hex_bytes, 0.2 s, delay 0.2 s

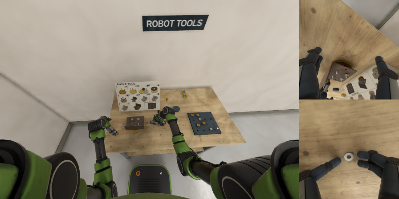R 76 882 397, 0 100 0, 100 0 3, 34, tips 0 -26 130, 12 25 130, -12 25 131. L -305 790 338, 22 97 13, -50 0 86, 126, tips 0 75 145, 12 -74 147, -12 -74 147. Base. Head 0 52. Camera 887, 0 78 62, 100 0 0

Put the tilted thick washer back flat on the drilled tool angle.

800800800800800800BA7800800800800800800800800800800800800800800800000800800800800800800800800800800800800800800
